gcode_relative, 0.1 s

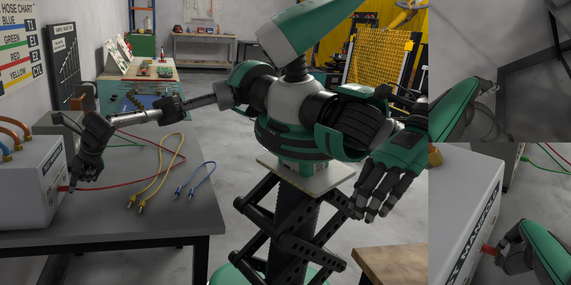R 678 -201 53, 51 13 -85, -36 -87 -34, 0, tips 10 38 124, 16 56 126, 6 45 63, -10 43 56, -22 42 51. L 259 403 233, 0 0 -100, -100 0 0, 96, tips 15 12 123, 21 -106 124, 4 -106 125, -13 -107 122, -28 -104 102. Base. Camera 766 650 520, -51 -78 -38, -85 53 5

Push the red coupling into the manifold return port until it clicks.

T1 G91 G1 X-1.5 Y0.6 Z0.0 A0.0 B0.0 C0.0 S0.6
